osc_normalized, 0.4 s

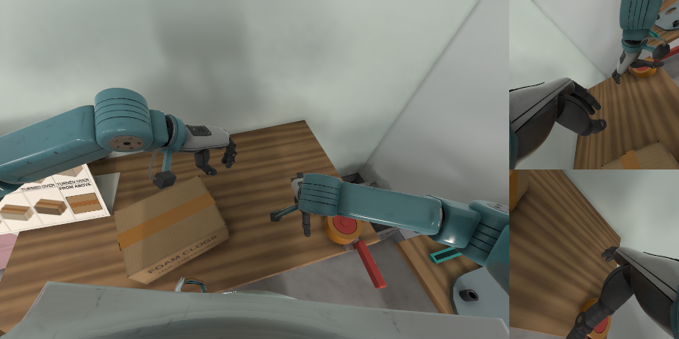R 367 -107 958, -14 -18 -97, 98 10 -16, 96, tips 15 -36 106, 21 130 107, 4 131 108. L 384 105 1113, 5 -5 -100, -68 73 -7, 21, tips 15 -29 124, 21 -65 126, 4 -65 125. Base. Head 4 54. Camera 102 5 1497, 59 4 -81, 7 -100 0

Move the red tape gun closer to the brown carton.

[0.118, -0.321, -0.004, 0.129, -0.145, -0.621, -1.00, 0.000, 0.000, 0.000, 0.000, 0.000, 0.000, 0.000, 0.000, 0.000, 0.000, 0.000, 0.000, 0.000, 0.000, 0.000, 0.55, 0.000, 0.000, 0.000, 0.000, 0.000, 0.000, 0.000, 0.000, 0.000, 0.000, 0.000, 0.000, 0.000, 0.000]
